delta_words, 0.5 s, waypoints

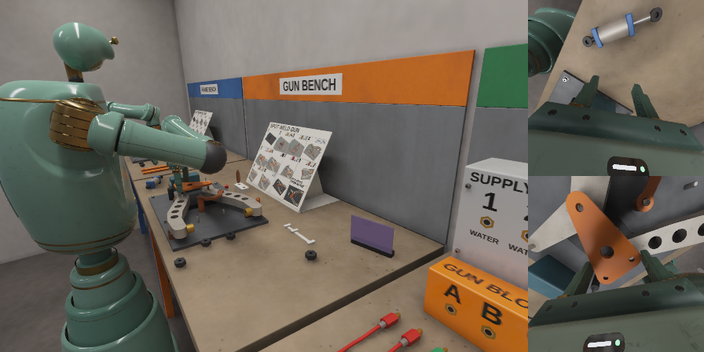R -321 339 1018, 0 100 0, -1 0 -100, 84. L -489 304 1297, 11 99 -7, 56 0 83, 59. Base. Camera 1287, -2 30 95, 100 6 0

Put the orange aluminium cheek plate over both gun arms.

R down 2 away 2 ccw 1 close 10 L right 0 B500500500
